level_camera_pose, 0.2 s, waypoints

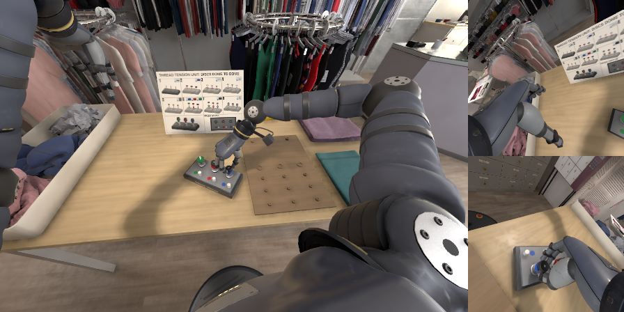R -19 459 359, 0 100 0, -88 0 -47, 18, tips 15 30 123, 23 63 125, 6 63 124, -10 43 56, -22 42 51. L -305 168 391, 0 100 0, 47 0 -88, 96, tips 15 12 123, 21 -106 124, 4 -106 125, -13 -107 122, -28 -104 102. Base. Camera 545, 0 74 67, 100 0 0
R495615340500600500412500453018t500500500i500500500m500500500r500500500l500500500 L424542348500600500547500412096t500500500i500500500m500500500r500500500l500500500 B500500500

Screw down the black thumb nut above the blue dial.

R495615340500600500401500485003t502514496i499493498m501495498l501499500
